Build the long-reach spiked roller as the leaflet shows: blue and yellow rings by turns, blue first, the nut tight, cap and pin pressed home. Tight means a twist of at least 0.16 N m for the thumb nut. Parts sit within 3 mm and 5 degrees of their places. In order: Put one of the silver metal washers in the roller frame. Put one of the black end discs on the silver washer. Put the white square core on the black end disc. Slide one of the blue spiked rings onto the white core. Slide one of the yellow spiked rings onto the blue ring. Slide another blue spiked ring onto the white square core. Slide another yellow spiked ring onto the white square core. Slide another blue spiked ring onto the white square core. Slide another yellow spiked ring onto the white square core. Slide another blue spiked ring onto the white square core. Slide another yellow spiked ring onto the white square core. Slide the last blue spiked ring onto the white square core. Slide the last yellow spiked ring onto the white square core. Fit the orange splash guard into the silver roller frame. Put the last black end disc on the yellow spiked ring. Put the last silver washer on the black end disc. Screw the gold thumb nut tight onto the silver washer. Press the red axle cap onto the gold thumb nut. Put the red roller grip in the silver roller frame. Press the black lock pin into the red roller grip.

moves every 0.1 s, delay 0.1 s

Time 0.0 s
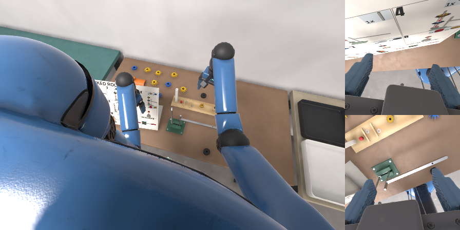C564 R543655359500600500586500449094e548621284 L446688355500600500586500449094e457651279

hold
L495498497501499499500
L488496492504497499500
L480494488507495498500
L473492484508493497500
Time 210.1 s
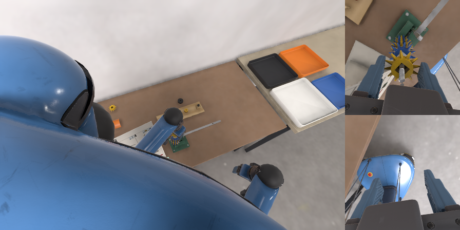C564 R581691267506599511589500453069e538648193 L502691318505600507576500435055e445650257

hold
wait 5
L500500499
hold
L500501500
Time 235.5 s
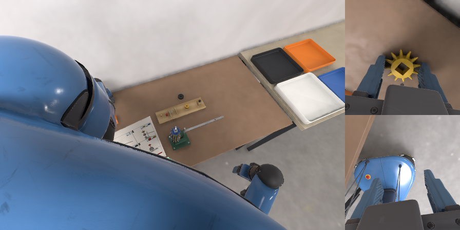C564 R581691267506599511589500453069e538648193 L388727384494600506573500568056e428631320

hold
L500500500500500500494
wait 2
R500499500 L500499500
R500493500e500494500 L500493500e501495498
R500485500e500485500 L500485500e501487498
R500479500e500480500 L500478500e502483498
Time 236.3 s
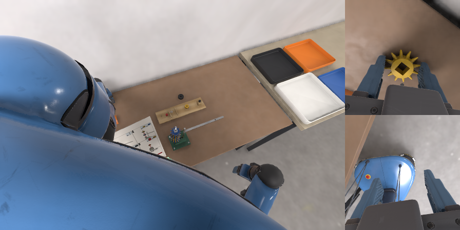C564 R581690267506599511589500453069e538646192 L388726384494600506573500568055e429631319

R500476499e500480501 L501475499e503484496
R500477499e500481501 L501477499e502483497
R500481500e500481500 L500482499e500480500
R500488501e499480499 L500488500e497476505
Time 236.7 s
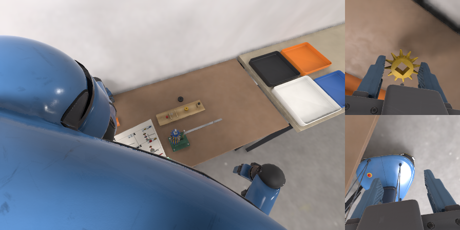C564 R581689267506599511589500453069e538647193 L388725384494600506573500568055e429631319

hold
hold
R500500499
hold
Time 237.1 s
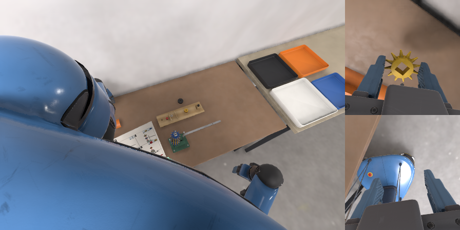C564 R581691267506599511589500453069e538648192 L388727384494600506573500568055e429631320

hold
L507489499500503500500
L516478497501506501500
L524470495501509501500
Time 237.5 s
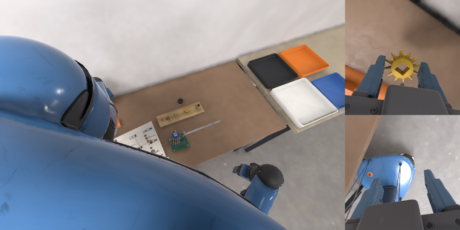C564 R581691267506599511589500453069e538648192 L392722383494600507576500565055e434637314

L529463494500511500500
L531461494500511500500
L532463494500512500500
L536468493500513500500
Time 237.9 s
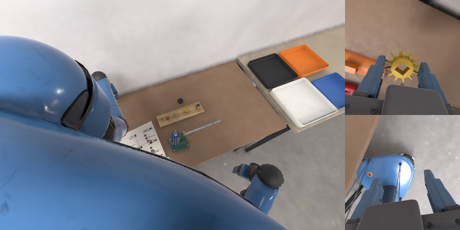C564 R581691267506599511589500453069e538648193 L404705381494599509586500551055e442644304

L539473492501515500500
L543477492501516500500
L545479491500516500500
L546480490500517500500
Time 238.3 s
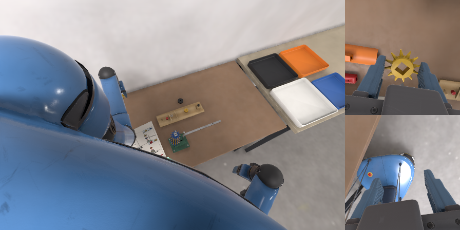C564 R581691267506599511589500453069e538648192 L423694378496599512595501530055e450648296

L546480490501517500500
L545481491501517499500
L544482491500517499500
L542485489500517500500
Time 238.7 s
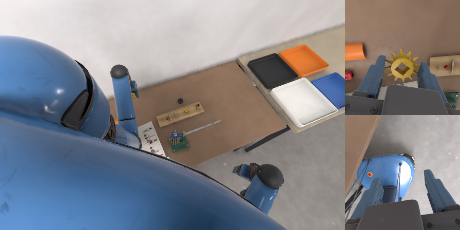C564 R581691267506599511589500453069e538648193 L443686373499599514600500505055e456650290

L539488487501517500500
L537492486501517499500
L536494485500517499500
L535495484500517499500
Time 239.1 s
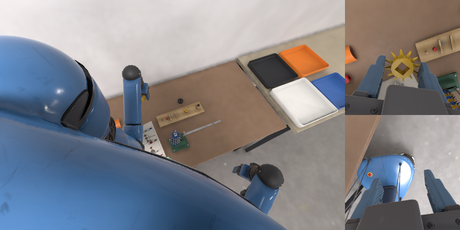C564 R581691267506599511589500453069e538648193 L459682367503599515598501479055e458651284

L534495484500517499500
L534496484500517499500
L535496484501516499500
L534496484501516499500
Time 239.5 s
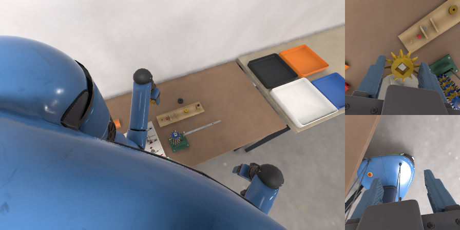C564 R581691267506599511589500453069e538648192 L475680360507599514589500455055e460651278

L533495483500517499500
L531496479500515499500
L528497474500512500500
L523498465500507500500
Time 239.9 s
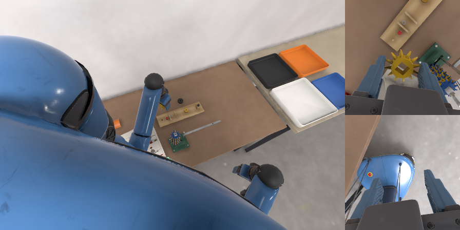C564 R581691267506599511589500453069e538648192 L489678351510599513577501436055e459652273

L518498457
L515498454
L515499454
L515500457
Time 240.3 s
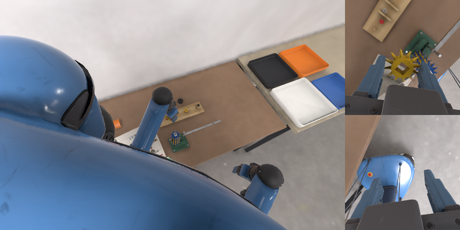C564 R581691267506599511589500453069e538648193 L497678331510599513575501434055e452651261

L514501463
L511501472
L508501480
L504503489
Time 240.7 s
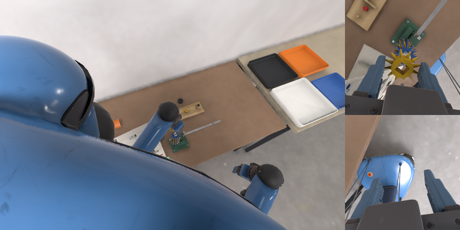C564 R581691267506599511589500453069e538648193 L502678318511599513575501434055e445649256

L501503497
L500505500
L500508501499500501500
L500511500498500502500
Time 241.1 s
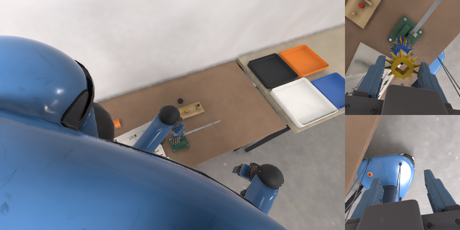C564 R581691267506599511589500453069e538648193 L502681317510599512575500434055e444649256

L500514500497500502500
L500516501497500502500
L501516501497500502500
L501513500498500502500
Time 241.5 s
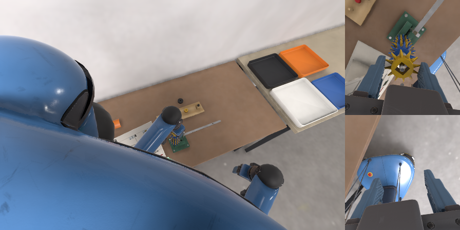C564 R581691267506599511589500453069e538648193 L502687317507599508575500434055e445650257

L500509500499500502500
L499505500
L500503500
hold
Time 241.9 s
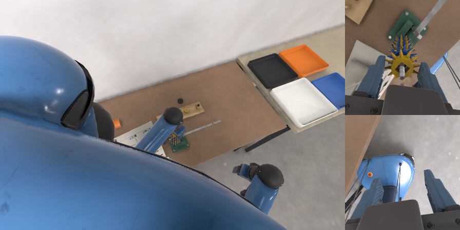C564 R581691267506599511589500453069e538648193 L502690318505600507575501434055e446650257

hold
hold
L499500500
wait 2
L500501500
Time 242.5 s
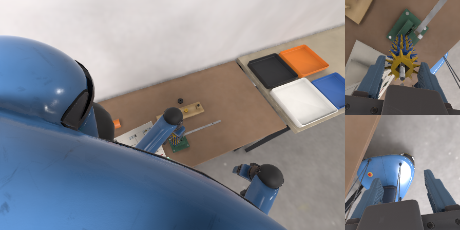C564 R581691267506599511589500453069e538648193 L502691318505600507575501434055e445650257

hold
L499501500
L499502500
L500502500
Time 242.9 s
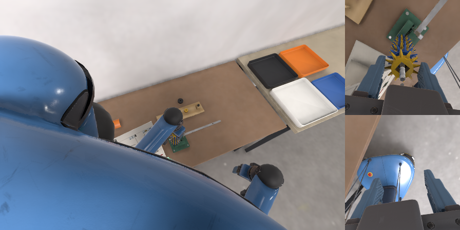C564 R581691267506599511589500453069e538648193 L502691318505600507575501434055e445650257

L500502500
L500503499
L500505499
L500505500
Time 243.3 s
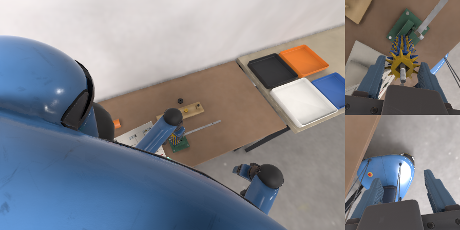C564 R581691267506599511589500453069e538648193 L502693317505600507575501434055e445649256

L500504500
L500502500
hold
hold
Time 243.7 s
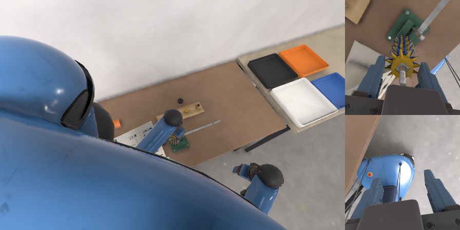C564 R581691267506599511589500453069e538648193 L502694317505600507575501434055e445649256

L500500500500500500515
hold
hold
hold
hold
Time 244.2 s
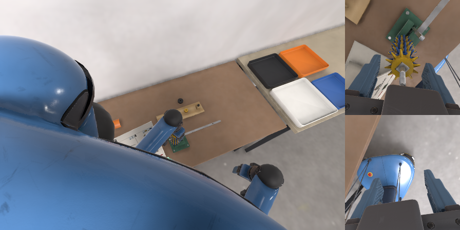C564 R581691267506599511589500453069e538648193 L502694317505600507575501434070e445649256

hold
L507494508
L512489517
L510487527500501499500
L505487535500503499500
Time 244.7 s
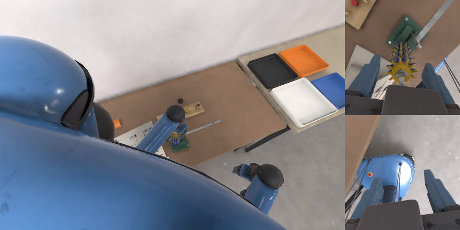C564 R581691267506599511589500453069e538648193 L505690325506600507575500434070e451651262

L497489540501504499500
L490492542502504498500
L486493543502505498500
L485493542502505499503
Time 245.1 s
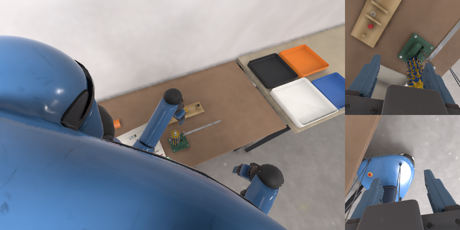C564 R581691267506599511589500453069e538648192 L502686343509599508570499429070e459652272

L481495538502505499500
L477497534502505499494
L470498527502504499500
L464499520501504499494
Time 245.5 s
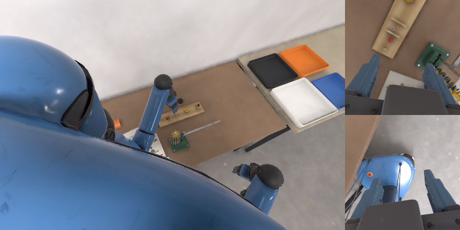C564 R581691267506599511589500453069e537647192 L491685358512599509565499424073e461651280

L460501515501504499500
L458502514502504499500
L457502514502504500494
L457501514501505500500
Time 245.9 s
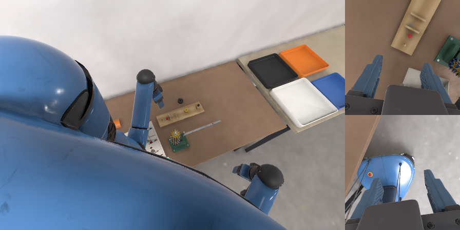C564 R581691267506599511589500453069e538648193 L473686365515598510559499419067e460651283

L457501514501505499494
L457502514501504499494
L457501515501504500500
L457501514501504500494
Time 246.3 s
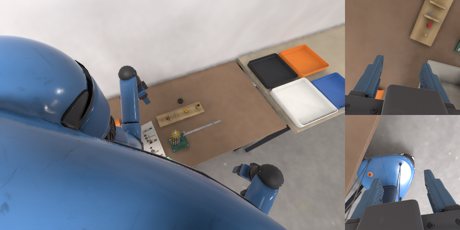C564 R581691267506599511589500453069e538648192 L454686371517598510553499415061e456650289

L457503510501504499500
L458504506501504499494
L459506499501503499494
L459509493502502498500
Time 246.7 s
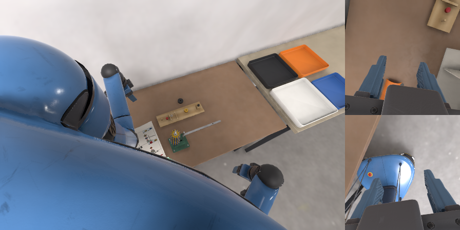C564 R581691267506599511589500453069e538648192 L435688373520597510548499412052e450648294

L458510489502502498500
L459510487501503498500
L459511487501503497500
L459511487501502497500
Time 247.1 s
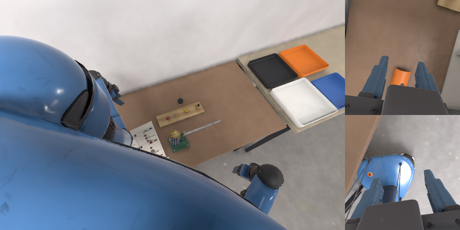C564 R581691267506599511589500453069e538648193 L416693368525596512544499410046e444647295

L459510488501502498500
L459510487501502498500
L459510487502502498500
L460511486502502498503
